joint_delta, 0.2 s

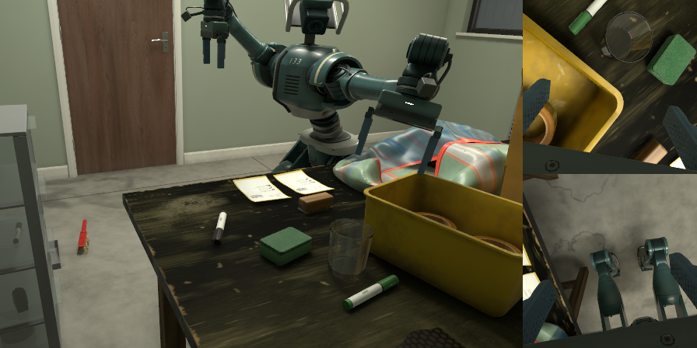R joints 130 3 -98 72 -50 98 -112, 414 41 314, 0 0 -100, 0 -100 0, 110. L joints 51 92 -22 55 81 -97 3, 328 747 210, 33 8 -94, 62 -77 15, 110. Torso joints 257. Camera 905 1284 450, -45 -82 -36, -88 46 5

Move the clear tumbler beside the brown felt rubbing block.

R500501499502500498500500 L623431404461409511499500 T501
